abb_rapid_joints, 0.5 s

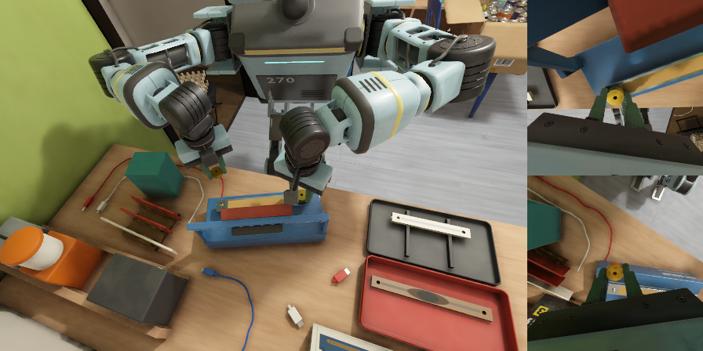R joints 136 37 -91 99 -77 96 -150, 514 -171 129, 0 0 -100, -54 84 0, 27. L joints 140 15 -102 82 -72 86 40, 548 47 103, 0 0 -100, -41 -91 0, 27. Torso joints 343. Camera 841 56 624, -54 -17 -82, -14 98 -11
T_ROB_R: MoveAbsJ [136.4,37.0,-90.7,99.2,-77.0,96.3,-149.7], vmax, fine, tool0;
T_ROB_R: g_MoveTo 26.9;
T_ROB_L: MoveAbsJ [139.7,15.1,-101.7,81.8,-71.7,86.1,40.2], vmax, fine, tool0;
T_ROB_L: g_MoveTo 26.9;
Set_torso [343.2];

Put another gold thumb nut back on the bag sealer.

T_ROB_R: g_MoveTo 17.1;
T_ROB_L: MoveAbsJ [136.8,15.6,-97.5,82.1,-75.1,88.8,-5.0], vmax, fine, tool0;
T_ROB_L: g_MoveTo 17.1;
